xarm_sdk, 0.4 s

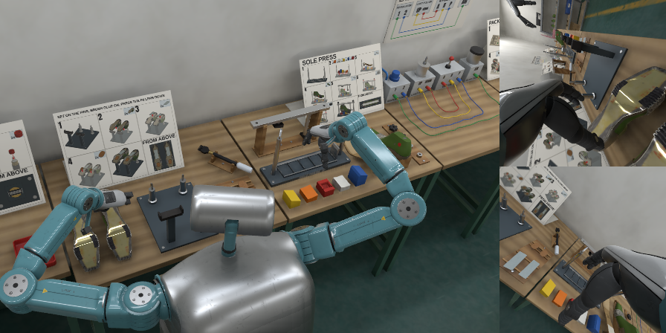R 367 -433 310, 0 0 -100, 100 0 0, 96, tips 15 -12 123, 21 106 124, 4 106 125. L 538 199 146, 55 0 -84, 0 100 0, 83, tips 15 2 125, 21 -96 125, 4 -96 125. Base. Camera -572 400 1433, 60 -38 -70, -45 -89 9
right.set_servo_cartesian([366.5, -432.6, 310.5, -180.0, 0.0, 90.0])
right.set_gripper_position(850)
right.move_thumb(15.0, -11.9, 123.1)
right.move_index(21.2, 105.6, 124.3)
right.move_middle(4.0, 106.2, 125.3)
left.set_servo_cartesian([538.4, 199.4, 146.0, -179.9, 33.0, -179.9])
left.set_gripper_position(734)
left.move_thumb(15.3, 1.9, 124.8)
left.move_index(21.1, -95.8, 125.3)
left.move_middle(4.2, -96.1, 125.3)
base.move(0.0, 0.0, 0.0)

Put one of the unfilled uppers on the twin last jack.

right.set_servo_cartesian([366.6, -432.6, 310.3, -179.9, 0.0, 90.0])
left.set_servo_cartesian([555.1, 199.1, 100.0, -179.9, 33.9, -179.8])
left.set_gripper_position(759)
left.move_thumb(15.4, 3.3, 124.5)
left.move_index(21.0, -96.5, 125.1)
left.move_middle(4.2, -96.7, 125.2)
